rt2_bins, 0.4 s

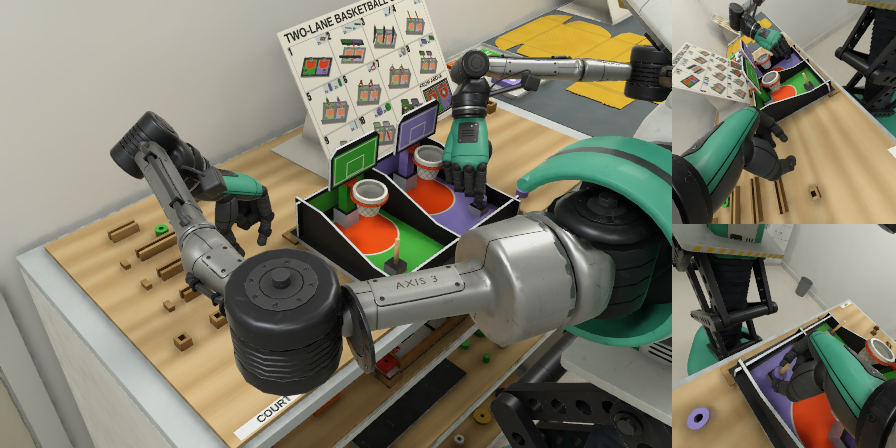R 368 -111 55, -17 -11 -98, -51 86 0, 9, tips 15 29 125, 15 63 125, 7 43 73, -9 41 65, -21 39 59. L 470 314 130, -14 0 -99, -3 100 0, 14, tips 15 -27 124, 15 -68 125, 7 -44 74, -10 -41 66, -21 -39 59. Base. Camera -109 700 707, 57 -54 -62, -69 -72 0

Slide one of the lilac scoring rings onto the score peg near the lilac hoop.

0 128 128 125 128 128 128 238 128 127 129 128 128 128 128 128 128 128 128 128 128 128 128 128 128 128 128 128 128 220 128 128 128 128 128 128 128 128 128 128 128 128 128 128 128 128 128 128
